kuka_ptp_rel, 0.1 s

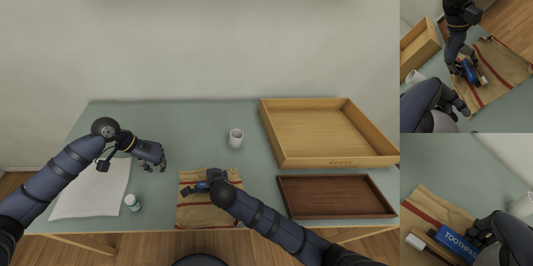R joints 14 21 -56 115 -8 -85 58, 413 -43 28, 0 1 -100, 100 3 0, 31, tips 15 26 124, 21 72 126, 4 72 125, -12 72 122, -28 70 110. L joints 29 43 -35 108 -99 81 130, 434 158 125, 0 0 -100, 1 100 0, 12, tips 15 -27 124, 15 -66 126, 6 -43 75, -10 -40 66, -21 -39 60. Torso joints 805. Base. Head 0 49. Camera 128 0 674, 66 0 -75, 0 -100 0

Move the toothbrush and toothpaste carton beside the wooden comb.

R: PTP_REL {A1 -0.07, A2 0.00, A3 -0.03, A4 -0.26, A5 -0.08, A6 0.29, A7 0.06}
R: GRIP(15.8)
L: GRIP(12.6)
